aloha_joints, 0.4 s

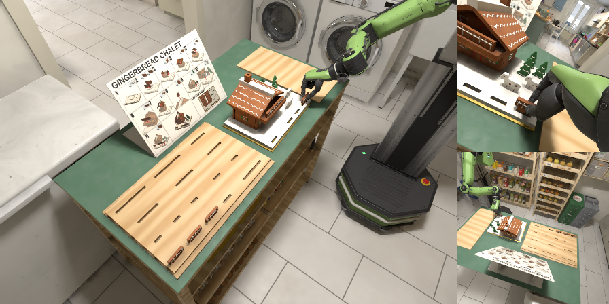R joints -3 45 111 -101 97, 412 -485 59, 16 -12 -98, 1 -99 12, 0, tips 16 37 124, 17 55 126, 6 45 63, -10 43 56. Torso joints 748. Base. Camera 1330 -193 836, -50 -37 -78, -59 80 -1
[-0.050, 0.779, 1.929, -1.762, 1.695, 0.00, 0.016, 0.037, 0.124, 0.017, 0.055, 0.126, 0.006, 0.045, 0.063, -0.010, 0.043, 0.056, 0.748, 0.000, 0.000, 0.000]

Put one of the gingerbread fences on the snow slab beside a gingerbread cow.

[-0.049, 0.782, 1.931, -1.765, 1.695, 0.00, 0.018, 0.047, 0.121, 0.018, 0.045, 0.122, 0.006, 0.045, 0.063, -0.010, 0.043, 0.056, 0.742, 0.000, 0.000, 0.000]
